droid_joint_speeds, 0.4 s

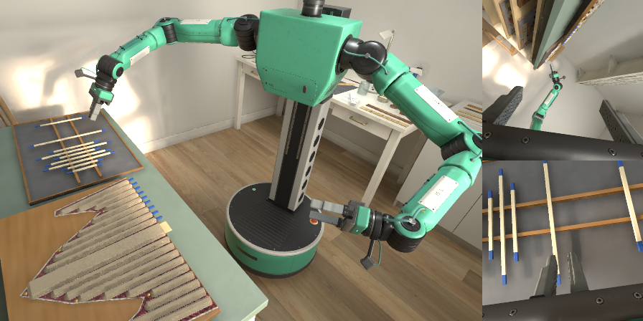R joints 60 77 -72 92 65 -53 37, 626 -588 85, 48 -12 -87, -25 -97 0, 16. L joints 24 65 -40 88 -21 60 -158, 566 336 127, 26 -96 -8, 57 8 82, 110. Torso joints 655. Base. Camera 1116 455 628, -69 -45 -57, -59 80 8

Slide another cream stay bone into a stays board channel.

[-0.14, 0.13, 0.04, -0.42, 0.42, 0.27, -0.58, 0.86, 0.00, 0.00, 0.00, 0.00, 0.00, 0.00, 0.00, 0.00, 0.000, 0.000, 0.000, 0.000]
